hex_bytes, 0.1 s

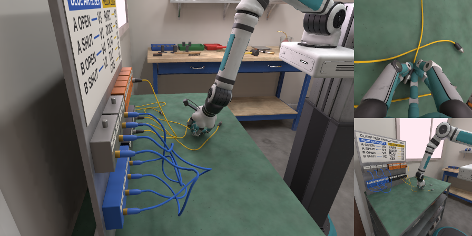R 89 499 888, -26 83 49, 96 17 22, 11, tips 0 -12 147, 12 -4 147, 8 10 146, -6 14 148, -14 -9 148. Base. Camera 520, 0 45 90, 100 -1 0

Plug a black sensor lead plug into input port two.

8127F67EF800800800DE08007D87FD82A7F37FE81B8297FF7D68237FC7C87F27FB800800800
